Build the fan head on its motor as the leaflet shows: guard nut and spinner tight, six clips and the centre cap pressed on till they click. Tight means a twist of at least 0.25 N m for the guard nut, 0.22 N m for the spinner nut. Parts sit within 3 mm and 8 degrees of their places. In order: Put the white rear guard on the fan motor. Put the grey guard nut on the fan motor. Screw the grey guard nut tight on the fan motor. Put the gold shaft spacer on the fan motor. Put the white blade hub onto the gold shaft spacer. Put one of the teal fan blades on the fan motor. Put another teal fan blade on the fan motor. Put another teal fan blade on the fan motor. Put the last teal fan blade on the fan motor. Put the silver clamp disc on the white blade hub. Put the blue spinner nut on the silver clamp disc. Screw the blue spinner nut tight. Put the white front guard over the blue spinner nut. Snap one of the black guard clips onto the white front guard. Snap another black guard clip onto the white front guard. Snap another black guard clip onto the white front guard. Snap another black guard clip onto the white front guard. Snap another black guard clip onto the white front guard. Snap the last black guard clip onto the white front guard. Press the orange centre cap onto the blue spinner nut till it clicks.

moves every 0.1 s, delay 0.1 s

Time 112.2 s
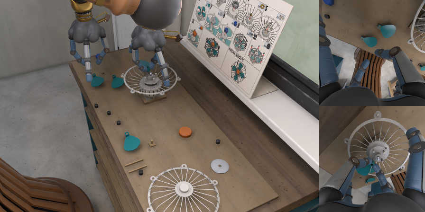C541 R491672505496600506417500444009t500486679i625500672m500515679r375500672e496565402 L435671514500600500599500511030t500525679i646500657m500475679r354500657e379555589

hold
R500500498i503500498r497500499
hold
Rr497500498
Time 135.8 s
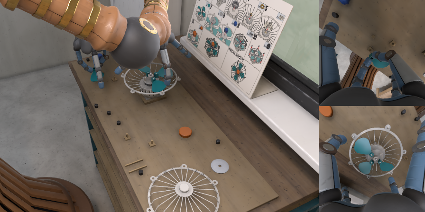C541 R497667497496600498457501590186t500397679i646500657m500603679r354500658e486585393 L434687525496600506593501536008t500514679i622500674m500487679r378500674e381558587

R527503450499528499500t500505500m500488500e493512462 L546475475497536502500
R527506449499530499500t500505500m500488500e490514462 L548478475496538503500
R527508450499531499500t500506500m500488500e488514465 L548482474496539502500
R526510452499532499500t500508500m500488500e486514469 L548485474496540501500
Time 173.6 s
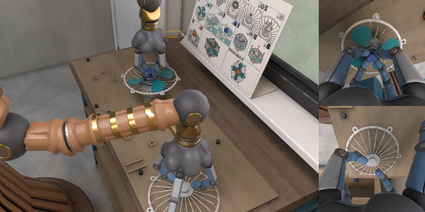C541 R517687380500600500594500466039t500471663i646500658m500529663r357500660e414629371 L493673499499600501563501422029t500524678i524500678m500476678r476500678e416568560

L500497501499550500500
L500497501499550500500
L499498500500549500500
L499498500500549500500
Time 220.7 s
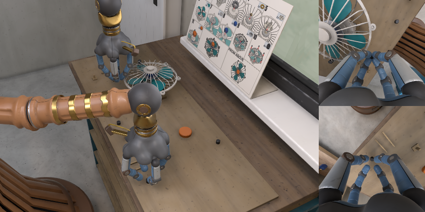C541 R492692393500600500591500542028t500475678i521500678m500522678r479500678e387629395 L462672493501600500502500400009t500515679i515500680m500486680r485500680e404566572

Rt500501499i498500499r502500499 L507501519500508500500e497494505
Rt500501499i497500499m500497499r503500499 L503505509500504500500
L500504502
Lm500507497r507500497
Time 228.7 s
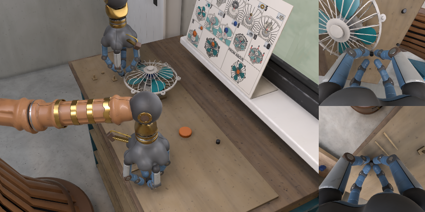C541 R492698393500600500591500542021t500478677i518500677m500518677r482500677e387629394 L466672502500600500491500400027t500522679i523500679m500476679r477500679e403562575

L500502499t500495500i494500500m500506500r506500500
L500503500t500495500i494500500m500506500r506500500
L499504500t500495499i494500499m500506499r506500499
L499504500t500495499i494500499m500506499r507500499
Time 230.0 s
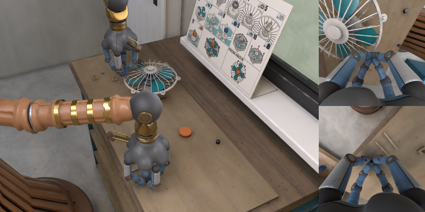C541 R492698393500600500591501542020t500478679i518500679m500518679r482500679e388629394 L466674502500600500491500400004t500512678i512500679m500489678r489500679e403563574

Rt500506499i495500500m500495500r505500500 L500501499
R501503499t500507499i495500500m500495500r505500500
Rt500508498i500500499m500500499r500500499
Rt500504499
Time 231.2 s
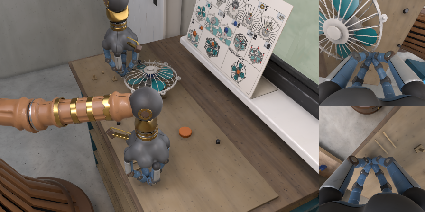C541 R492695393500600500591500542008t500485679i514500679m500513679r487499679e388629394 L466674501500600500491500400002t500511678i511500679m500489678r490500678e403563574

R499499499
Lt500501500i499500499m500501500r501500499
Lt500497499i494500497m500505498r506500497
L499502500t500496498i492500496m500507496r508500496
L499503499
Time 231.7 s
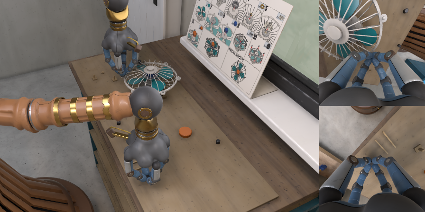C541 R492695393500600500591500542009t500484679i515500680m500513679r486499680e388629394 L466674502500600500491500400003t500512678i511500679m500489678r489500679e403563574

Lt500496498
hold
hold
L499497500
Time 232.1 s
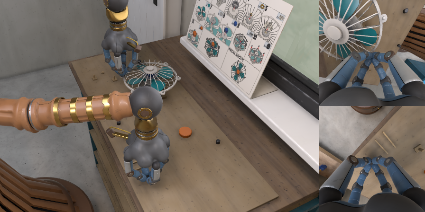C541 R492695393500600500591500542009t500484679i514500680m500513679r486499680e388629394 L466674501500600500491500400003t500512678i511500679m500489678r489500679e403563574

L499492500
L499487499
L498484499t500495497i491500495m500508496r509500495
L498489499t500494496i490500494m500509495r510500494
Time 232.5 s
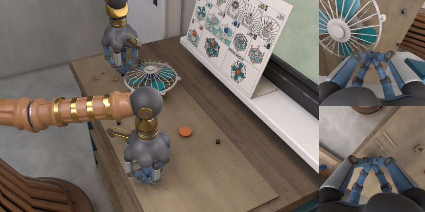C541 R492695393500600500591500542009t500484679i514500680m500513679r486499680e388629394 L466670502500600500491500400004t500512679i511500679m500489678r489500679e403561575

Lt500493496i489500494m500510494r511500494
Lt500493496i488500493m500511494r512500493
hold
hold
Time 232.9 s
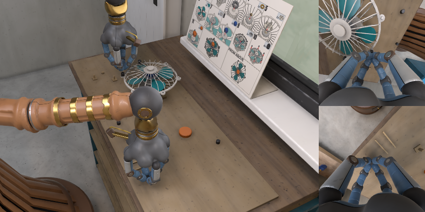C541 R492695393500600500591500542009t500484679i514500680m500513679r486499680e388629394 L466669502500600500491500400003t500512678i511500678m500489678r490500678e403560575

L499500499t500498498i495500496m500505496r505500496
L499501499t500507500i506500499m500493499r494500499
Lt500513501i514499501m500486501r486500501
Lt500512501i514499501m500486501r486500501
Lt500508501
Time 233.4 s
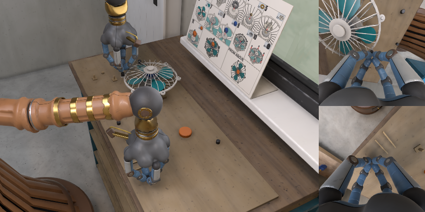C541 R492695393500600500591500542009t500484679i514500680m500513679r486499680e388629394 L466669502500600500491500400013t500518678i515500677m500485677r485500677e403560575

hold
R500499502 L500499501t500497500i498500500m500502501r502500500
R501496513 L503494507500495500500t500496499i496500499m500503499r504500499
R503492525 L506489516500489500500t500498500i498500500m500501500r502500500e491500505
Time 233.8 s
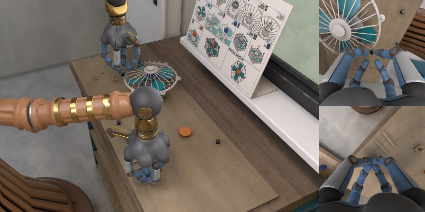C541 R492694393500600500591500542009t500484679i514500680m500513679r486499680e388629394 L466669502500600500491500400030t500525679i525500679m500475679r475500679e403560575

R505487536 L513490528500482500500t500499499i498500499m500502499r502500499
R506484543i493499497m500495498r507501497 L519495536500477500500t500496499i495500498m500506498r505500498
R507483546 L524503536500475500500t500499500i499500500m499500500r501500500
R507483545 L525509531500477500500t500498499i496500498m500503498r504500498
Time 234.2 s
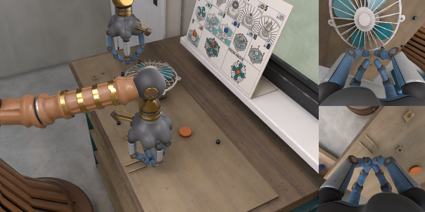C541 R494689408500600499591500542009t500484679i515500680m500513679r486499680e392630391 L472666513500600500517500401023t500521678i521500678m500479678r479500678e399560578

R507482545 L520511521501484499500t500502501i502500502m500498502r498500502
R506482545 L514509511501491499500
R506482545 L507505503r497500502
R506482546e557493478
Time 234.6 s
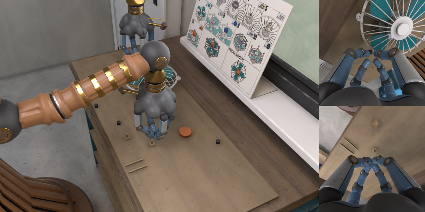C541 R498682429500600498591501542009t500484679i515500680m500513679r486500680e406630383 L481670523499600500542500409023t500521678i521500679m500479678r480500679e399563576

R506482546e561488484 L499500499501500499500
R507483546i493501496r507500496
R507484549 L499499499
R506485549
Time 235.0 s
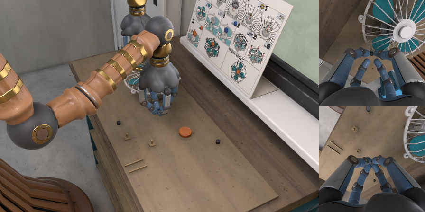C541 R501675446500600498591501542009t500484679i515499680m500513679r486500680e430626377 L482671524500600500542500409024t500522679i522500679m500478679r478500679e399563576

R505487547
R505491542
R504500529
R502507514
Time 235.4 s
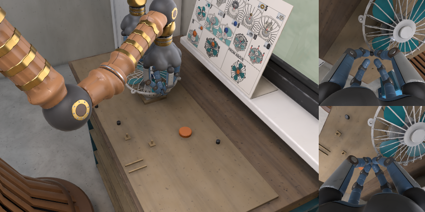C541 R504670470500600498591501542009t500484679i514500680m500513679r486499680e448618385 L482671524500600500542500409024t500522679i522500679m500478679r478500679e399563576

R500506504
R500501500
hold
hold
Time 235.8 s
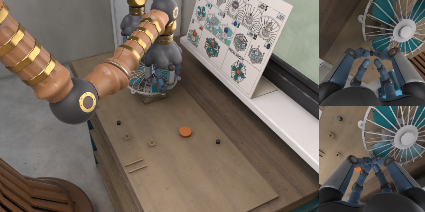C541 R505672474500600499591501542009t500484679i514500680m500513679r486499680e450617387 L482671524500600500542500409024t500522679i522500679m500478679r478500679e399563576

hold
hold
R499500499
R500501500
R500503500
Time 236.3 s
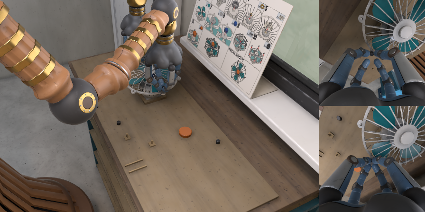C541 R505672474500600500591500542009t500484679i514500680m500513679r486499680e450617387 L482671524500600500542500409024t500522679i522500679m500478679r478500679e399563576

R499504500
R499505499
R499505499t500500501i502500501m500499501r498501501
R499504499t500498501m500497501
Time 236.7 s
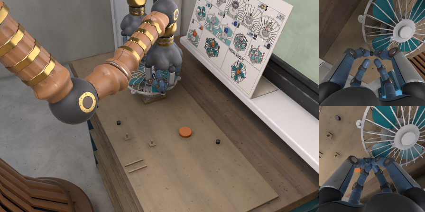C541 R505674474500600500591500542005t500486678i510500678m500511678r490499677e450617387 L482671524500600500542500409024t500522679i522500679m500478679r478500679e399563576

Rt500501500i499500500m500498499r501501500
Rt500503498i496500498m500496497r505500498
hold
Rt500502499
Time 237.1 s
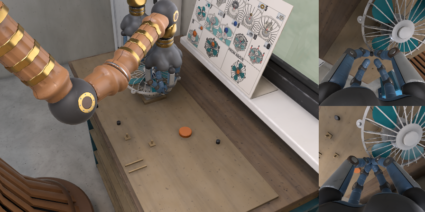C541 R505675474500600500591500542004t500486678i511500678m500510678r488500679e450617387 L482671524500600500542500409024t500522679i522500679m500478679r478500679e399563576

R499500499t500500499i499500499m500500499r502500499
R499500499t500497500i504500500m500505500r497500499
Rt500495501i508500501m500509501r492500500
R499499499i508500501m500510501
R499495499i507500501m500506501r494500501
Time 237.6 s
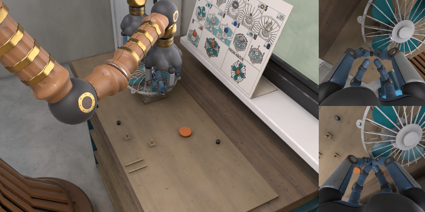C541 R505675474500600500591500542010t500484678i513500678m500513678r486500678e449617387 L482671524500600500542500409024t500522679i522500679m500478679r478500679e399563576

R499491499i506501501e507497499
R500493499i502500501
hold
R499499499i499500500
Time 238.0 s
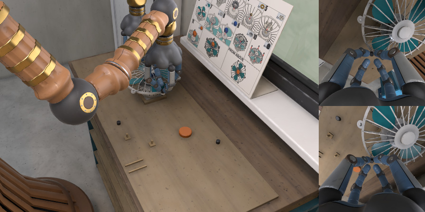C541 R505673474500600500591500542018t500481679i521500679m500519678r481500679e451617386 L482671524500600500542500409024t500522679i522500679m500478679r478500679e399563576

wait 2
Ri499500500
Rt500505500i495500500m500496500r505500500 L499500499t500495500i494500500m500505500r506500500
R500500498 L498501500
Rt500505500i494500500m500496500r505500500 L498503501t500495500i494500500m500506500
Rt500505500i494500500m500495500r505500500 L499504500t500495500i493500499m500506499r506500499
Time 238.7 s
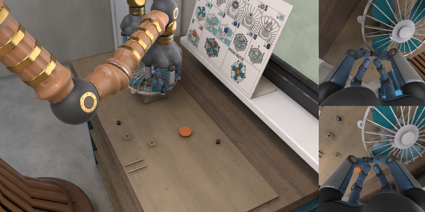C541 R505673474500600500591500542012t500485679i517500679m500517679r483500679e451617386 L481671524500600500542500409018t500518679i518500680m500481679r482500680e399563576

R499500499t500505500i494500500m500495500r505500500 L500503499t500495500i494500499m500506499r506500499
R499501499t500505500i494500499m500495500r505500500 L500503499t500495500i494500500m500506500r506500500
R499502499t500506499i493500499m500495500r506500499 L500503499t500495500i494500500m500505500r505500500
R499502499t500502499m500494500r507500499 L500503499t500494500i494500500m500506500r506500500
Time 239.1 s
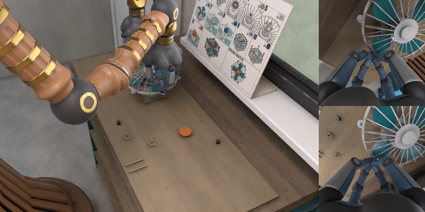C541 R505673474500600500591500542004t500489680i512500680m500513680r487500680e451617386 L481673524500600500542500409007t500513679i512500679m500487679r487500679e399564576

R500503499t500503498i495500498m500497498r504500498 Lt500493499i494500499m500507499r506500499
R500503499t500506496i491499494m500492495r509500495 Lt500496497i493500496m500507496r507500496
Rt500508495i489500493m500490493r510500493 Lt500494495i489500493m500510493r510500493
Rt500508496
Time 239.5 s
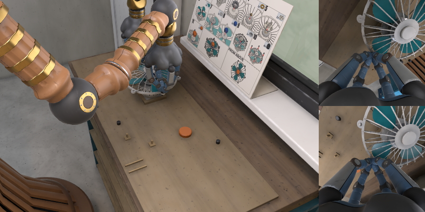C541 R505673474500600500591500542003t500489680i511500681m500512681r488500681e451617387 L481673524500600500542500409004t500511681i511500682m500488682r488500681e399565575

Ri490500494 L500501499
R500497498t500504499i495500498m500496498r505500498 L499496499t500497499i495500498m500505498r505500498
R501488498t500499500i500500501m500501500r500500501 L497488499t500500501i500500501m500500501r500500501
R506487493t500496500i503500500m500503500r497500500 L489485494t500504500i505500500m500497500r497500500e494497505
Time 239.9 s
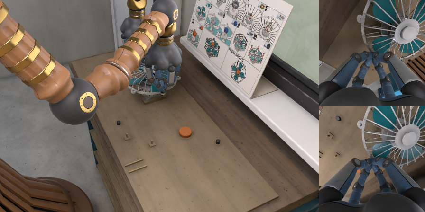C541 R505673474500600500591500542001t500490680i511501680m500511679r488501680e451617387 L481673524500600500542500409003t500511679i511500680m500488680r489500680e399564576

R513493486t500491499i507499498m500508499r493500498 L477487486t500510500i508500498m500493499r492500499e489501505
R523503476t500487501i510499498m500509499r491500498 L465493475t500509498i512500499m500491498r491500498
R533512467t500492499i508500499 L458497464i508500499
R539519462i505500500 L455504458
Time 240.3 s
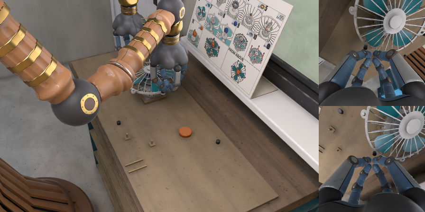C541 R511671469500600500591500542016t500482680i517500679m500517678r483500678e452616384 L472668518501600500542500409017t500520680i517500679m500483679r483500679e394564579

R543522460e514493486 L458511456e494519493
R545523460e517490486 L462518455e497525487
R546523460e518488489 L464524454e501528483
R545522461e519487492 L468529456e503529480
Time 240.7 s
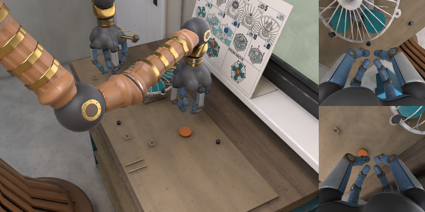C541 R530681452499600500591501542024t500478679i521500679m500522679r478500679e456614378 L454673500501600501542500409024t500522679i522500679m500478679r478500679e390571576

R541520463e519487494 L473533460e503529478
R532515470e517488496 L479532470e502525480
R524509478 L487527482e500518485
R514505487 L494518491
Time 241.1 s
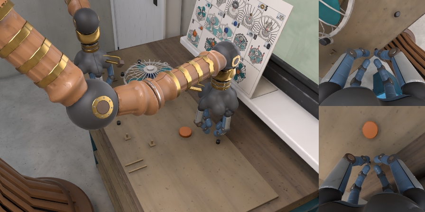C541 R548690436499600500591501542024t500478679i521500679m500522679r478500679e464609374 L442687483500600501542501409024t500522679i522500679m500478679r478500679e391584568

R504501494 L497508498
R499499499
hold
hold
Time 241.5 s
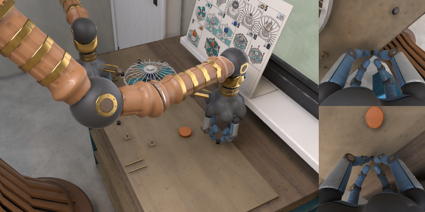C541 R552691432500600500591500542024t500478679i521500679m500522679r478500679e466607374 L441692481500600501542501409024t500522679i522500679m500478679r478500679e391586565

hold
R499495500 L500491499
R498491500 L499486499
R499489499 L498496499
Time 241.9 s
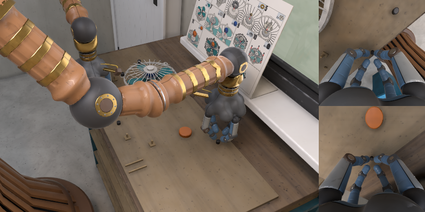C541 R551691432500600500591500542024t500478679i521500679m500522679r478500679e466607374 L441690481500600500542500409024t500522679i522500679m500478679r478500679e391586566

R499489500 L499509499
R499493500 L499509499
R499497500
hold
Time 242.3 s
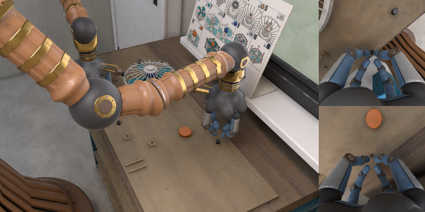C541 R551687432500600500591500542024t500478679i521500679m500522679r478500679e466607373 L441691481500600501542501409024t500522679i522500679m500478679r478500679e391586565

hold
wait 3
R499498500
hold
hold
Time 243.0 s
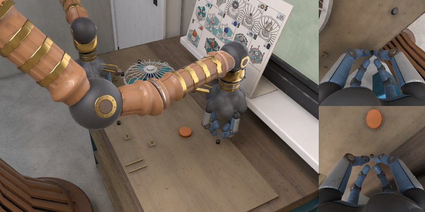C541 R552686432500600500591500542024t500478679i521500679m500522679r478500679e466607373 L440691481500600500542500409024t500522679i522500679m500478679r478500679e391586565

hold
R498509500 L499507499
R497518500 L499515499
R497521500 L499517499
R498519499 L499513500
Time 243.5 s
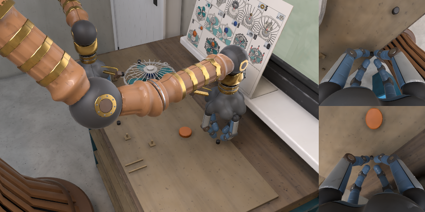C541 R551691432500600500591501542024t500478679i521500679m500522679r478500679e466607374 L440695480500600500542500409024t500522679i522500679m500478679r478500679e391587564

R497516499 L499507500
R497511499
R498505500
hold
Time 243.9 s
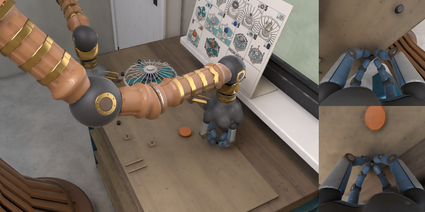C541 R551698432499600500591501542024t500478679i521500679m500522679r478500679e465608375 L441698480500600501542501409024t500522679i522500679m500478679r478500679e391589563

hold
R501500499t500502500i498500500m501498500r503500500 L499501501t500498500i497500500m500503500r503500500e497503500
R503501499t500505500i495500500m501495500r505500500 L498502501t500496500i495500500m500505500r505500500
Lt500496500
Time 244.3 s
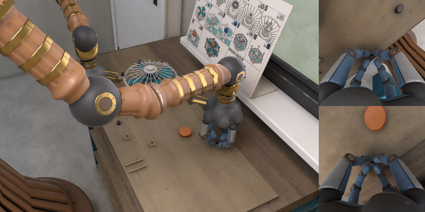C541 R551698432500600500591500542023t500478679i521499679m500521679r479500679e465608376 L441699481500600500542500409024t500522679i521500679m499478679r479500679e391589563

Rt500505500i495502500m500495500r505500500 Lt500496501i494499500m501506500r505500500
Rt500505500i494502500m500495500r505500500 Lt500496500i493499499m501506500r505500500
Rt500505500i494502499m500495500r505500500 Lt500495500i493499499m500506500r505500500
R500502498t500503500i493502499m500494500r506500500 Lt500494500i492499499m500506500r506500500
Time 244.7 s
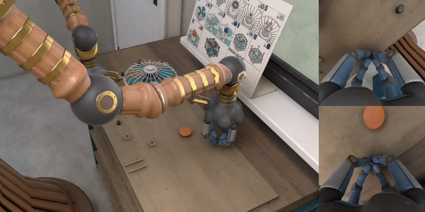C541 R551698433500600500591500542012t500484679i519498680m500516679r484500679e466607376 L441698481501600501542500409013t500517679i519501680m500484679r484500679e390589563

Rt500499499i492502498m500500499r501500499 Lt500499500i492499499m500501499r501500500
Rt500499499i495502499m499500499 Lt500500499i491499498r501500499
R499502498t500506497i494502496m498494496r506501496 Li489499497
R499498498i494502496m499492497r508500497 L496500498t500494498i492499496m499507497r507500497
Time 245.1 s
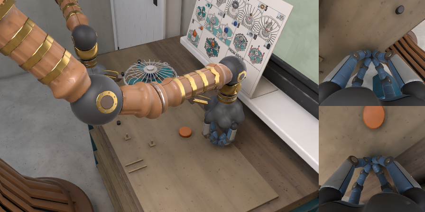C541 R552698433500600500591500542011t500484679i516498680m501515680r485500680e466607376 L441698481501600501542500409011t500515680i517501682m500485681r486500680e390589563

R499494497 L495496498t500493498i491499495m499509497r508500497
R499489498i495500497m500493497 L497491499i493500495r509500496
R499488499t500504498m500492496 L499489501m500508496
Rr507500496
